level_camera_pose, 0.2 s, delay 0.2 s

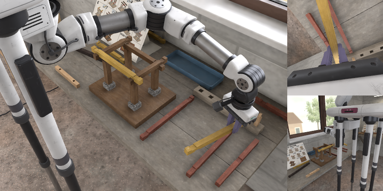R 299 767 597, 0 100 0, -50 0 87, 17. Base. Camera 925, -1 72 70, 100 1 0
R575692399500600500450500587017 B500500500

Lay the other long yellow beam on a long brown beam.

R565673412500600500478500598000
